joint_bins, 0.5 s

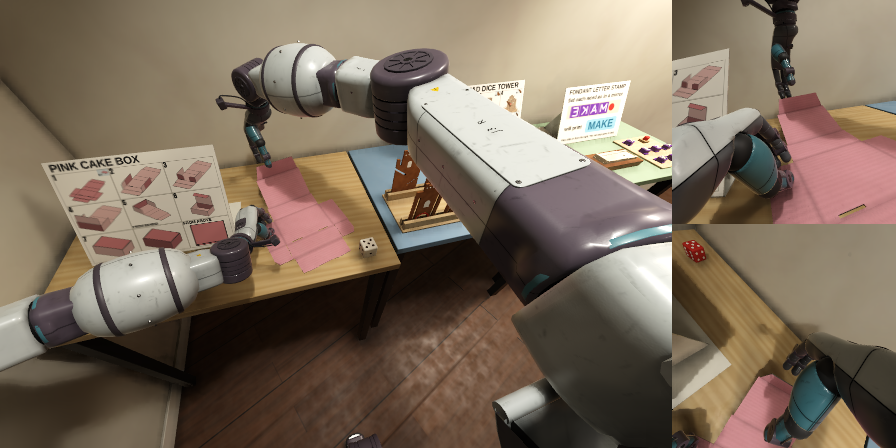R joints 105 11 -103 48 92 -67 27, 900 -12 150, -38 -7 -92, 90 18 -39, 93, tips 21 1 153, 29 115 154, 6 115 155. L joints 75 42 -95 110 -8 -58 119, 710 26 28, 41 -37 -83, -91 -18 -37, 14, tips 22 -41 153, 30 -75 154, 6 -76 155. Torso joints 530. Base. Camera 149 -23 642, 62 -20 -76, -31 -95 0

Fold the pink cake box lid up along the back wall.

116 130 122 133 130 130 130 198 128 128 128 128 128 128 128 128 128 128 128 128 129 128 128 128 61 128 128 128 128 128 128 128 128 128 127 128 128 128
